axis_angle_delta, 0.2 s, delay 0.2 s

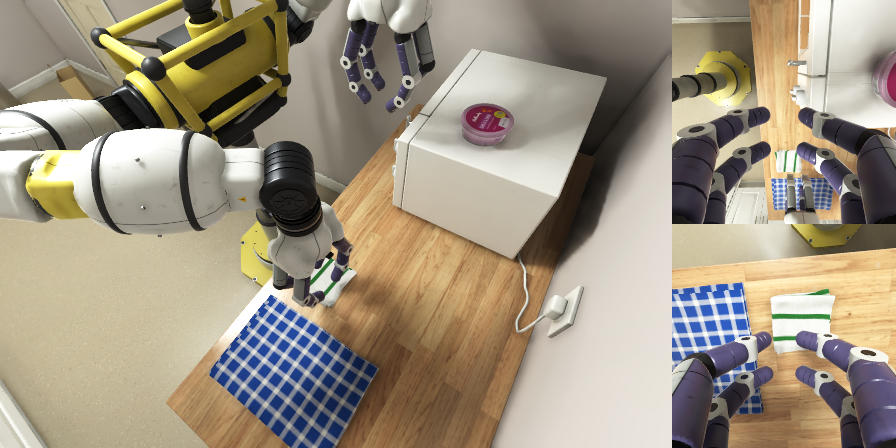R 723 -288 107, 0 -1 -100, -5 100 -1, 34, tips 29 -30 235, 29 30 235, -29 30 234, -29 -30 235. L 635 80 359, 0 0 -100, 100 8 0, 40, tips 29 33 234, 29 -33 235, -29 -33 234, -29 33 235. Camera 1022 -467 797, -43 38 -82, 75 66 -9

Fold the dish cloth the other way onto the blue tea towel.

right position: -2.7 1.2 -6.0; rotation: 0.31 -0.12 0.94 1.4; gripper: 3.4; thumb: 0.0 0.0 0.0; index: 0.0 0.0 0.0; middle: 0.0 0.0 0.0; ring: 0.0 0.0 0.0
left position: 0.0 0.0 0.0; thumb: 0.0 -0.1 0.0; index: 0.0 0.0 0.0; middle: 0.0 0.0 0.0; ring: 0.0 0.1 0.0
